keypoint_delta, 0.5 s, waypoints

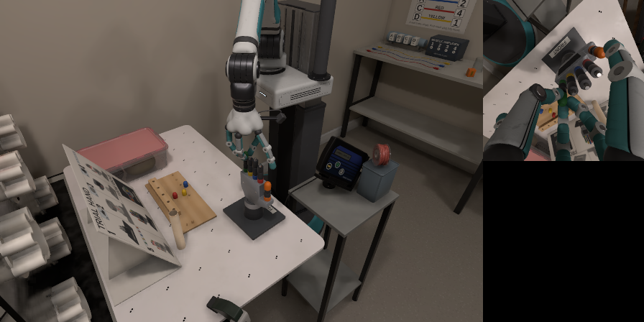R -5 505 711, 0 100 -1, -84 -1 -54, 10, tips 0 -13 146, 91 -29 144, 7 9 146, -8 10 146, -100 -33 140. Base. Camera 743, -2 60 80, 100 3 0

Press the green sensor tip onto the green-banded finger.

R501508500491501496507501506t500515490i499500500m490489491r509488491l499500500 B500500500
